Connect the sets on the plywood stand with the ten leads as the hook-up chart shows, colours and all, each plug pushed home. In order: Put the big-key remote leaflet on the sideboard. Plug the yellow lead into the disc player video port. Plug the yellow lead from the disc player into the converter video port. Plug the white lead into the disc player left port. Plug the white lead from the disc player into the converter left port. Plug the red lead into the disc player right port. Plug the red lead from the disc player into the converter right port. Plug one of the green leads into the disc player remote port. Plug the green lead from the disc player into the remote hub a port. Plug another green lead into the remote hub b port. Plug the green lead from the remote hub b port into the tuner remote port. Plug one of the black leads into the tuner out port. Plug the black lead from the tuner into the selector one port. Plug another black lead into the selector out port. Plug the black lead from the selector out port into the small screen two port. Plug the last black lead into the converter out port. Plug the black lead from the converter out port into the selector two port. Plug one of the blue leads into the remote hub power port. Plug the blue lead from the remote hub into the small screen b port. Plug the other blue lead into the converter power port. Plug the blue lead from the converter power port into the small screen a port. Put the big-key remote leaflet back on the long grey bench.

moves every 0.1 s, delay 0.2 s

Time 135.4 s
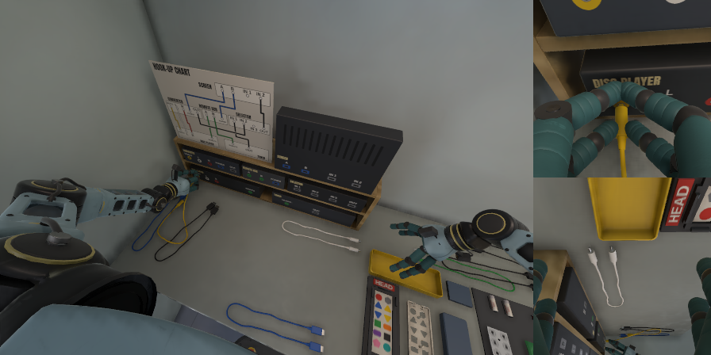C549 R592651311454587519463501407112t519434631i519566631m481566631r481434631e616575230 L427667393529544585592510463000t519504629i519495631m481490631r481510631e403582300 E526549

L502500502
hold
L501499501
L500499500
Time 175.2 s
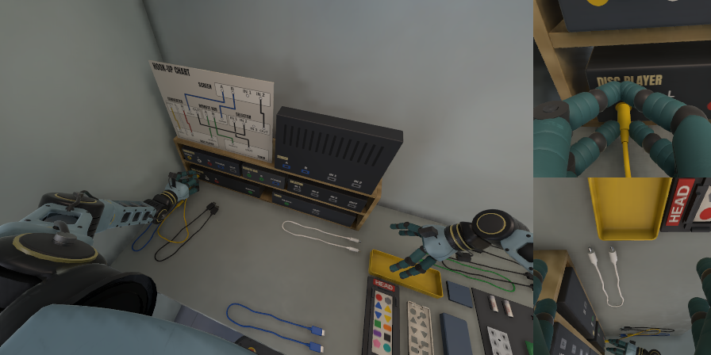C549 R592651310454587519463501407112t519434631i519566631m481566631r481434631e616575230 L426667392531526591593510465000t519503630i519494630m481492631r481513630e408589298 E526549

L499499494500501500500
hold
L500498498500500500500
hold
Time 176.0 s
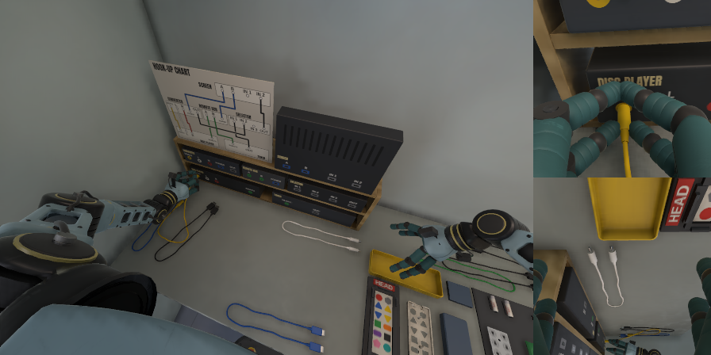C549 R592651310454587519463501407112t519434631i519566631m481566631r481434631e616575230 L426667392531526591593509465000t519503630i519494630m481492631r481513630e408589298 E526549

L500500497t500478486i500533475m500535475r500465477
Lt500488492i500522485m500524485r500475486
Lt500504499i500502497m500504497r500493497
Lt499513501i500490500m500492500r500503500
L500499498i500489502m500491501r500504501
Li500490502m500492500r500505501
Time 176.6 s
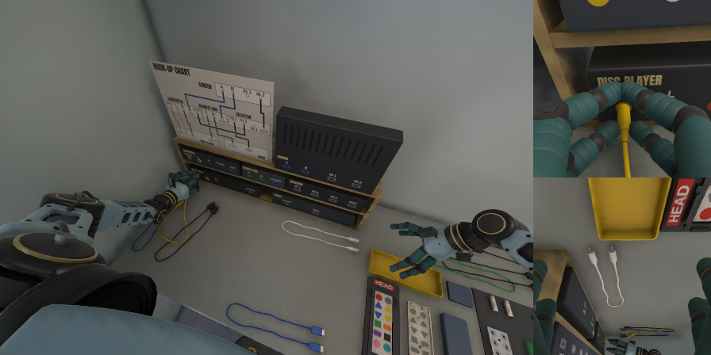C549 R592651310454587519463501407112t519434631i519566631m481566631r481434631e616575230 L426667392531526591593509465000t519505629i519494630m481491631r481513630e408589298 E526549

Lm500496500r500503501
Lm500499500r500501500
L500498499m500501500
L500496498
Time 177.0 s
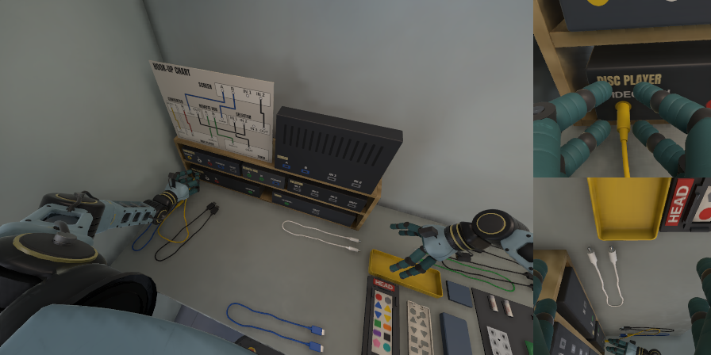C549 R592651311454587519463501407112t519434631i519566631m481566631r481434631e616575230 L426667392531526591593510465016t518516631i519484631m481482631r481517631e408589298 E526549

L499494497
L499492496
L500492496
hold
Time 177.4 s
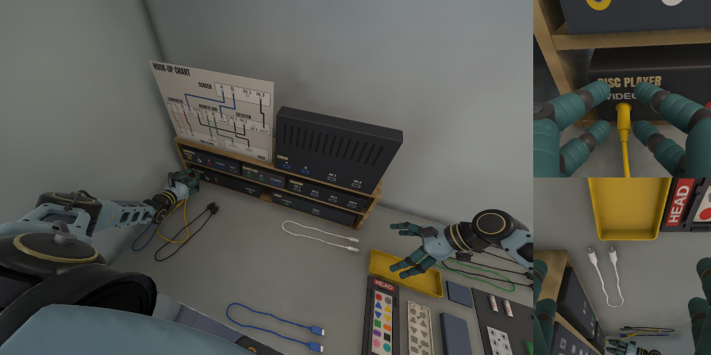C549 R592651310454587519463501407112t519434631i519566631m481566631r481434631e616575230 L426667392531526591593510465017t518517631i519483631m481483631r481517631e407589298 E526549

hold
L500498499
hold
hold
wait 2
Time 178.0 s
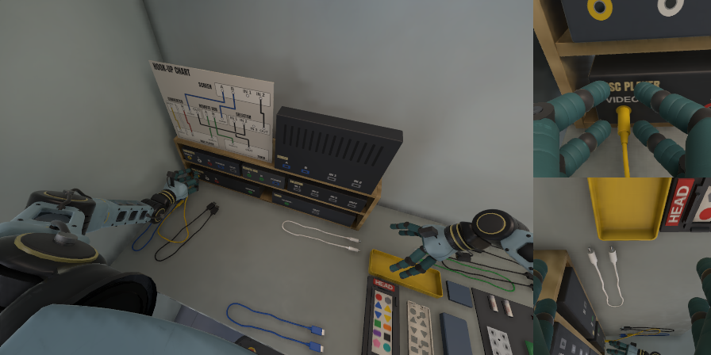C549 R592651310454587519463501407112t519434631i519566631m481566631r481434631e616575230 L426665392531526591593509465017t518517631i519483631m481483631r481517631e405587298 E526549

hold
L501499499
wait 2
L499493496t500501500
L498488492i500499500m500499500r500501500
L495482486
L494480480
L492484476500499499500
